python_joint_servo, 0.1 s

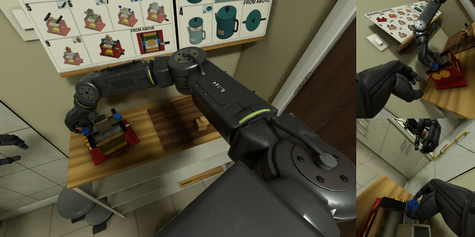R joints 88 20 -102 73 102 -41 -18, 592 20 139, 1 -1 -100, 40 92 0, 17, tips 14 19 105, 12 58 106, 6 37 61, -8 34 55, -18 33 49. L joints 76 62 -87 95 134 -30 -60, 568 185 199, 23 -39 -89, -45 77 -46, 20, tips 12 -23 104, 18 -56 105, 3 -55 105, -10 -56 102, -23 -58 92. Torso joints 741. Base. Head -38 50. Camera 115 -46 607, 51 -40 -76, -62 -79 0
right.servo_j([1.533, 0.340, -1.787, 1.280, 1.787, -0.715, -0.321])
right.gripper.move(0.017)
right.move_thumb(0.014, 0.019, 0.105)
right.move_index(0.012, 0.058, 0.106)
right.move_middle(0.006, 0.037, 0.061)
right.move_ring(-0.008, 0.034, 0.055)
right.move_little(-0.018, 0.033, 0.049)
left.servo_j([1.326, 1.082, -1.514, 1.660, 2.339, -0.523, -1.040])
left.gripper.move(0.020)
left.move_thumb(0.012, -0.023, 0.104)
left.move_index(0.018, -0.056, 0.105)
left.move_middle(0.003, -0.055, 0.105)
left.move_ring(-0.010, -0.056, 0.102)
left.move_little(-0.023, -0.058, 0.092)
torso.move(0.741)
base.move(0.000, 0.000, 0.000)
head.move(-0.664, 0.868)

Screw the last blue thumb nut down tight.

right.servo_j([1.534, 0.340, -1.788, 1.280, 1.787, -0.715, -0.320])
right.gripper.move(0.018)
right.move_thumb(0.003, 0.019, 0.105)
right.move_index(0.021, 0.058, 0.106)
left.move_ring(-0.010, -0.057, 0.102)
left.move_little(-0.023, -0.059, 0.092)
head.move(-0.662, 0.867)
